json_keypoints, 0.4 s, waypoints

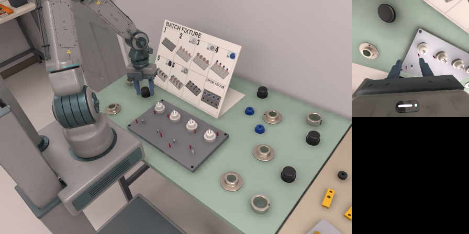R 369 82 115, -13 -6 -99, 49 -87 -1, 49. Base. Camera -169 -729 850, 47 56 -68, 68 -72 -12
{"arm": {"points": [384.2, 90.0, 234.1, 352.4, 112.2, 115.4, 386.1, 52.4, 115.1]}, "base": [0.0, 0.0, 0.000]}

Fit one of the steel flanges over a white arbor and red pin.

{"arm": {"points": [345.4, 148.2, 230.5, 304.7, 148.6, 111.9, 370.9, 117.7, 111.5]}}
